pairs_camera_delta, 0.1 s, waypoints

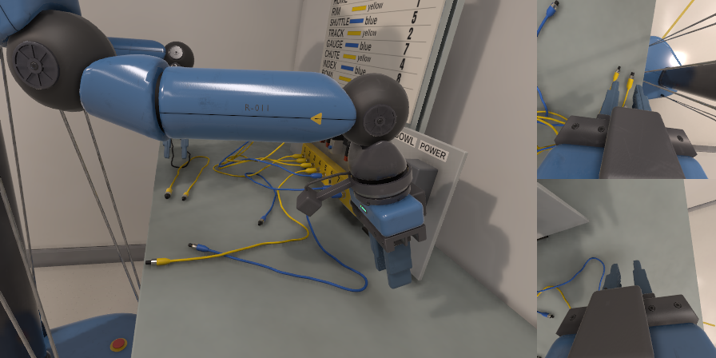R 167 120 440, 27 86 43, 17 40 -90, 25. L -217 -60 763, -2 100 -1, -97 -2 -24, 28. Base. Camera 362, 12 -92 -38

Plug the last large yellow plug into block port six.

R: position x=+1 y=+0 z=+1 | L: position x=-14 y=+30 z=+2 rotation rx=-1.7 ry=+4.9 rz=+1.6 | base forward=+0 left=+0 turn_left=+0.0
